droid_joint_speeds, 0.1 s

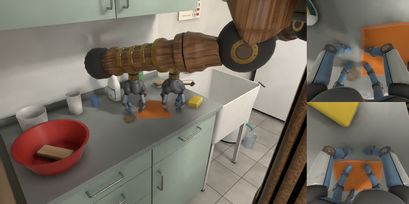R joints 35 73 -107 105 69 -79 -22, 602 -72 18, 0 0 -100, -12 99 0, 62, tips 0 -40 179, 41 0 179, 0 42 179, -42 0 179. L joints 28 77 -104 81 79 -74 153, 736 103 19, -1 0 -100, 12 -99 0, 63, tips 0 41 179, 41 0 179, 0 -41 178, -42 -1 179. Torso joints 459. Camera -154 727 664, 66 -57 -49, -65 -76 1

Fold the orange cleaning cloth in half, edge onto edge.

[-0.02, 0.00, 0.01, -0.01, 0.00, 0.00, 0.00, 0.72, 0.000, 0.017, -0.001, -0.021, 0.000, 0.000, 0.001, -0.015, 0.000, 0.015, -0.001, 0.001, 0.00, 0.00, 0.00, 0.02, -0.01, 0.00, 0.02, 0.72, 0.000, -0.016, 0.000, -0.021, 0.000, 0.000, 0.000, 0.017, 0.000, 0.012, -0.002, 0.002, 0.000]
